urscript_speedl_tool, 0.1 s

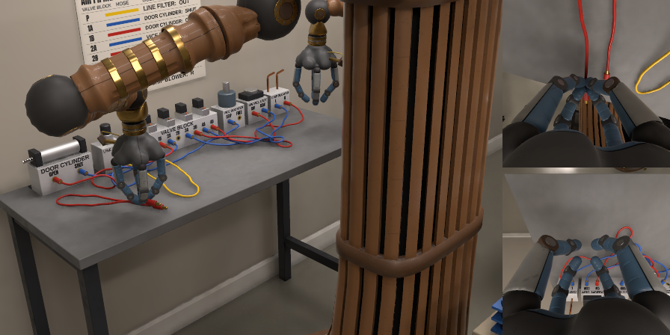R 185 628 2014, -3 100 3, -100 -3 5, 33, tips 0 -26 179, 27 0 179, 0 27 179, -27 0 179. L -313 708 1469, 0 100 0, -31 0 95, 2, tips 0 10 179, 13 -2 179, 4 -12 174, -12 2 174. Base. Camera 766, -2 40 92, 100 4 0

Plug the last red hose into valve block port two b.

speedl(in_tool([0.000, 0.000, 0.000, 0.00, 0.00, 0.00]), a=5) # right
rq_move(212) # right
set_thumb([0.000, 0.000, 0.000]) # right
set_index([0.000, 0.000, 0.000]) # right
set_middle([0.000, 0.000, 0.000]) # right
set_ring([0.000, 0.000, 0.000]) # right
speedl(in_tool([0.015, 0.017, -0.025, 0.10, 0.00, -0.52]), a=5) # left
rq_move(255) # left
set_thumb([0.000, 0.000, 0.000]) # left
set_index([0.000, 0.000, 0.000]) # left
set_middle([0.000, 0.000, 0.000]) # left
set_ring([0.000, 0.000, 0.000]) # left
set_base([0.000, 0.000, 0.00])
